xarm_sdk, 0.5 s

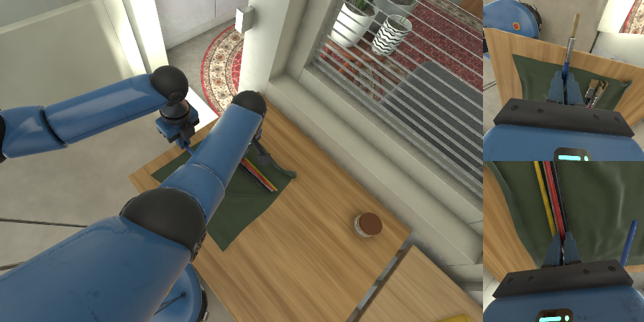R 546 13 40, 0 0 -100, -100 -8 0, 10. L 437 136 67, 0 0 -100, 100 8 0, 10. Base. Camera 293 -200 679, 35 27 -90, 76 -65 9
right.set_servo_cartesian([545.6, 13.2, 40.0, 179.8, 0.2, -85.4])
right.set_gripper_position(89)
left.set_servo_cartesian([437.5, 136.5, 67.3, -179.9, 0.2, 94.3])
left.set_gripper_position(89)
base.move(0.0, 0.0, 0.0)

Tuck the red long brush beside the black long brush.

right.set_servo_cartesian([544.0, 13.8, 31.4, 179.8, 0.2, -85.4])
right.set_gripper_position(2)
left.set_servo_cartesian([437.5, 136.5, 67.3, -179.8, 0.3, 94.3])
left.set_gripper_position(0)
